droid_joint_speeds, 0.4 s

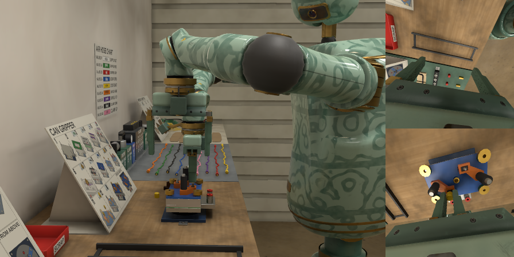R joints 105 10 -110 99 -108 84 -119, 414 5 114, 1 0 -100, 4 -100 0, 15. L joints 105 56 -88 116 138 -119 13, 423 254 233, 1 1 -100, -100 -3 -1, 108. Torso joints 353. Base. Camera 324 1140 384, 8 -99 -12, -100 -8 0

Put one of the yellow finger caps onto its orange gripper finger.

[-0.01, -0.01, -0.01, -0.01, -0.01, -0.01, 0.00, 1.00, 0.00, 0.00, 0.00, 0.00, 0.00, 0.00, 0.00, 0.02, 0.000, 0.000, 0.000, 0.000]
